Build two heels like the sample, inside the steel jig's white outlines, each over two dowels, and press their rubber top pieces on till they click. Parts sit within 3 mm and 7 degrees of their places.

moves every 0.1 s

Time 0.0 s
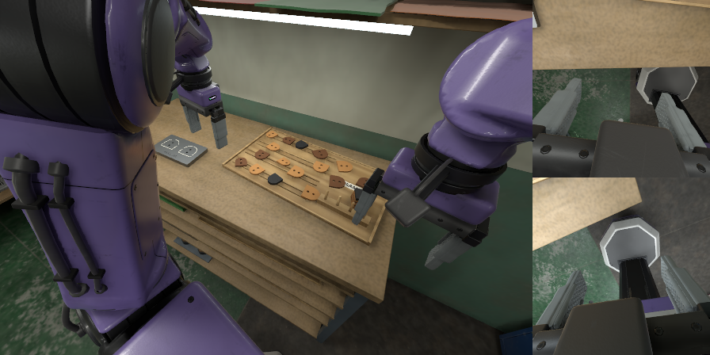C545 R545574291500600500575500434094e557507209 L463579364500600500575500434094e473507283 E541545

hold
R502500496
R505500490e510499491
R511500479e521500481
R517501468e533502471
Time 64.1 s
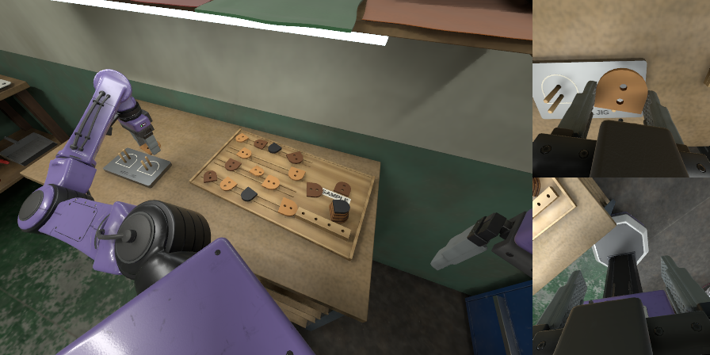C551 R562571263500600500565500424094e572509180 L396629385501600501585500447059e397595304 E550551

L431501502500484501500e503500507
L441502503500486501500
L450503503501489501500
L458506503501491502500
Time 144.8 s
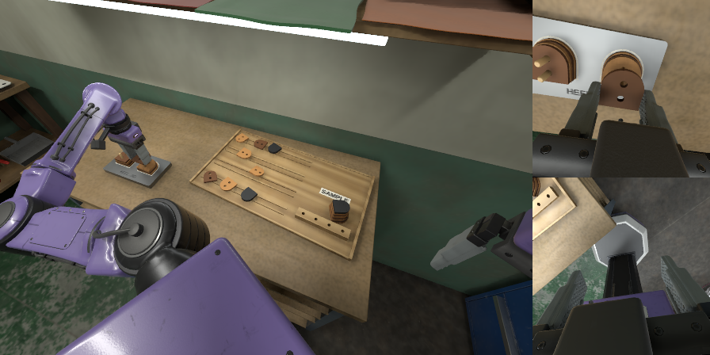C551 R562572263500600500565500424094e572509180 L393634377500600500593500462050e393590294 E550551

L500504501
L500504500
L500504500
L500504500
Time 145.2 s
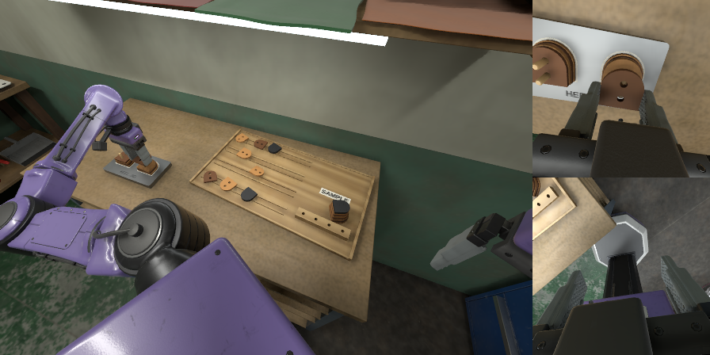C551 R562572263500600500565500424094e572509180 L393635377500600500593500462050e393590294 E550551

L500504500
hold
hold
hold
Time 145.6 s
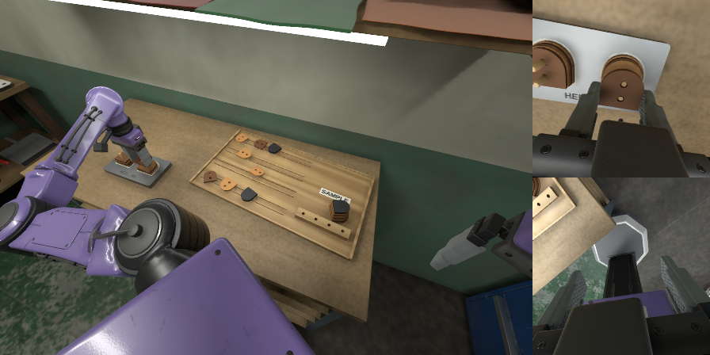C551 R562572263500600500565500424094e572509180 L393636377500600500593500462050e393591294 E550551

hold
L501507499500499499500
L501514499e502510499
L500517500
L500514501500499500514
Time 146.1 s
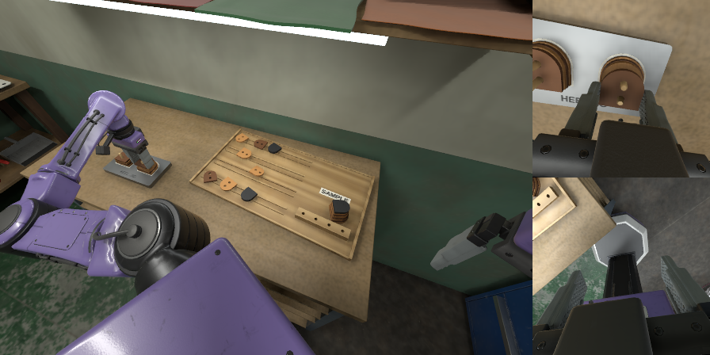C551 R562572263500600500565500424094e572509180 L393639377500600500593499463050e393593294 E550551

L500509500500499500512
L500504500
hold
hold
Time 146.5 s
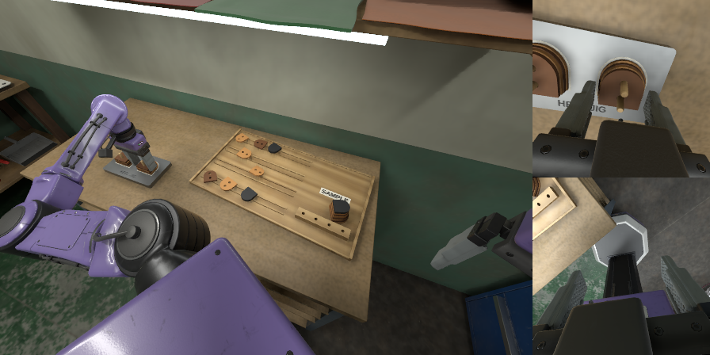C551 R562571263500600500565500424094e572509180 L393642377500600500593499464062e394594294 E550551

hold
L500492500
L500483499
L505473499500502501500
L512470498500507501500
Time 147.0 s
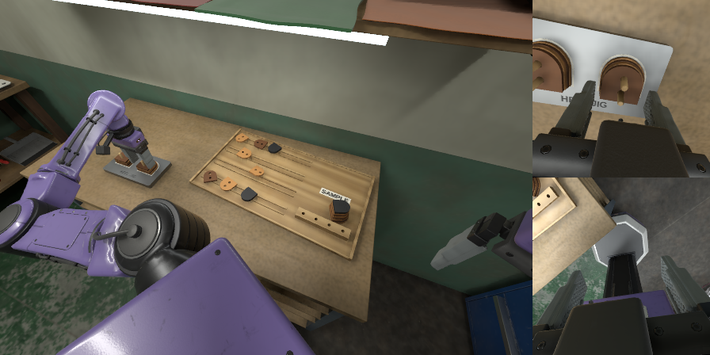C551 R562571263500600500565500424094e572509180 L393638377500600500593500464062e393591293 E550551

L531474495500519500500e498492497
L548482490500532500500e500501497
L560491487500546500500e502509499
L562496486500556500500e503512500
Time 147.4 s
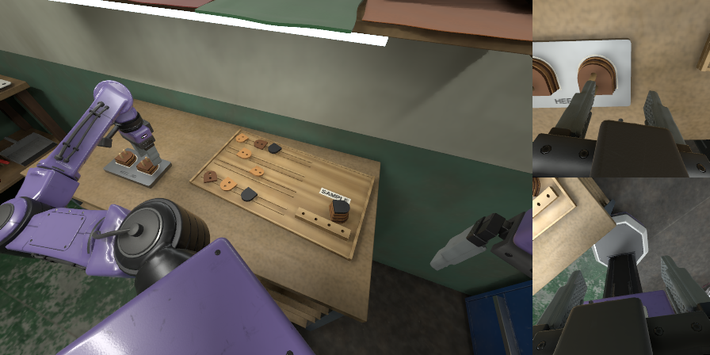C551 R562572263500600500565500424094e572509180 L405631374500600500579500439062e393591293 E550551

L558498487500562500500e504514504
L553499488499564499500e505515507
L548500490499565499500e506516509
L545500491499564500500e507516511
